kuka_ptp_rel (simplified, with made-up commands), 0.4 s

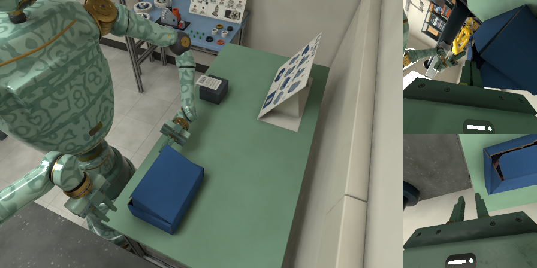R joints 69 57 -88 135 73 -96 107, 384 -205 983, 39 4 -92, -7 100 1, 24. L joints 54 46 -111 83 -141 -63 62, 348 101 897, 7 -100 -1, 92 7 -39, 2. Torso joints 407. Base. Camera 772 -327 1726, -32 54 -78, 87 50 -1

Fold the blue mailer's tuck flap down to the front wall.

L: PTP_REL {A1 -0.42, A2 -0.45, A3 0.73, A4 -1.17, A5 -0.80, A6 -0.37, A7 -3.39}
L: GRIP(0.3)
